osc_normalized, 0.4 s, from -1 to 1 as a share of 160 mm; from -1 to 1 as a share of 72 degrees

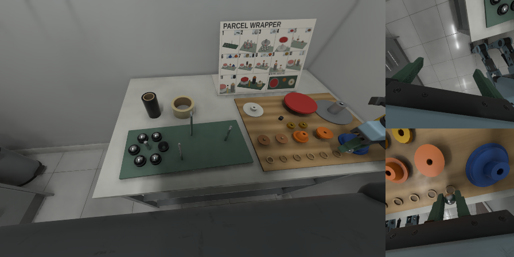R 360 -538 54, 0 0 -100, 0 -100 0, 24. L 304 407 261, 0 0 -100, -48 -88 0, 110. Base. Head -5 54. Camera 206 -6 440, 58 -5 -81, -8 -100 0

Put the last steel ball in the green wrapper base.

[0.013, 0.428, 0.238, -0.001, 0.002, 0.030, 0.65, 0.000, 0.000, 0.000, 0.000, 0.000, 0.000, -1.00, 0.000, 0.000, 0.000, 0.000, 0.000]
